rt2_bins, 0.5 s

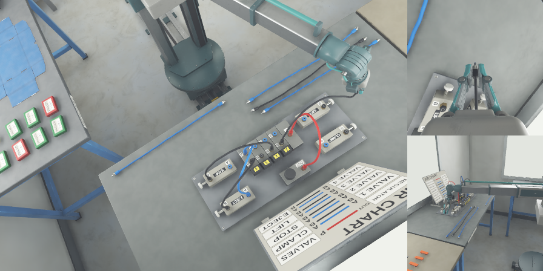R 940 322 75, 12 33 -94, 81 51 28, 12. Base. Camera 1158 -243 1066, -36 1 -93, 51 84 -19

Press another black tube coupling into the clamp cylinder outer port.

0 146 96 140 75 96 173 238 128 128 128
